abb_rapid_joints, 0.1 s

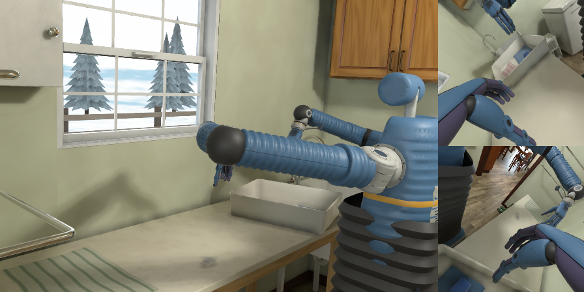R joints 86 48 -70 123 107 -78 -19, 521 -103 331, 1 -14 -99, -9 99 -14, 50, tips 15 9 144, 23 74 142, 6 74 142, -10 75 138. L joints 114 66 -112 113 121 -55 -38, 622 298 280, 0 0 -100, -26 97 0, 91, tips 15 12 144, 23 -94 142, 6 -94 142, -11 -95 137. Torso joints 456. Camera -521 1585 703, 66 -73 -16, -73 -68 5
T_ROB_R: MoveAbsJ [86.5,47.6,-70.1,122.7,106.5,-78.3,-19.2], vmax, fine, tool0;
T_ROB_R: g_MoveTo 50.4;
T_ROB_R: Set_thumb [14.7,8.8,144.4];
T_ROB_R: Set_index [22.9,74.2,142.3];
T_ROB_R: Set_middle [6.0,74.3,142.4];
T_ROB_R: Set_ring [-10.4,74.8,137.6];
T_ROB_L: MoveAbsJ [114.1,65.8,-112.2,112.7,120.6,-54.9,-38.1], vmax, fine, tool0;
T_ROB_L: g_MoveTo 90.6;
T_ROB_L: Set_thumb [14.7,11.6,144.0];
T_ROB_L: Set_index [23.5,-94.1,142.2];
T_ROB_L: Set_middle [5.7,-93.9,142.1];
T_ROB_L: Set_ring [-10.9,-95.0,137.4];
Set_torso [455.6];

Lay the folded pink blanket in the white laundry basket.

T_ROB_R: g_MoveTo 50.6;
T_ROB_R: Set_thumb [14.7,8.7,144.4];
T_ROB_R: Set_middle [6.0,74.2,142.4];
T_ROB_R: Set_ring [-10.4,75.1,137.5];
T_ROB_L: MoveAbsJ [114.1,65.8,-112.2,112.8,120.6,-54.8,-38.0], vmax, fine, tool0;
T_ROB_L: g_MoveTo 89.9;
T_ROB_L: Set_thumb [14.7,11.5,144.2];
T_ROB_L: Set_index [23.5,-94.3,142.3];
T_ROB_L: Set_middle [5.6,-94.6,142.1];
T_ROB_L: Set_ring [-10.8,-94.4,137.3];
